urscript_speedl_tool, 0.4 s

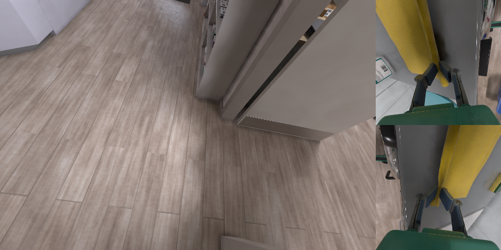R 3629 504 870, 47 88 -6, 88 -47 -11, 6. L 3657 505 1098, 46 88 -6, -88 47 11, 5. Base. Camera 853, 16 85 50, 98 -19 0

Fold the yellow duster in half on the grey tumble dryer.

speedl(in_tool([0.000, -0.004, -0.001, 0.00, 0.00, 0.00]), a=5) # right
rq_move(168) # right
speedl(in_tool([-0.001, 0.005, 0.000, 0.00, 0.00, 0.00]), a=5) # left
rq_move(166) # left
set_base([0.000, 0.000, 0.000])
